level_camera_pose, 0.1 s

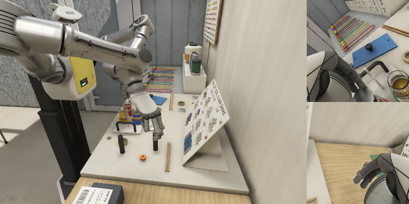R -16 367 486, 0 100 0, 54 0 -84, 60, tips 12 13 134, 26 89 136, 6 89 135, -11 44 71. L -176 430 942, 1 100 1, -26 1 -97, 25, tips 15 -30 134, 26 -70 135, 7 -73 135, -11 -47 60. Base. Camera 583, -1 46 89, 100 2 0
R496592371500600500554500416060t500500500i500500500m500500500r500500500 L456607485501600501474501403025t500500500i500500500m500500500r500500500 B500500500

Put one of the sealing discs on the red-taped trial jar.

R496592372500600500554500416060r500500499 L455610485500600500474500403011t501484495i499506498m500508497r500501500
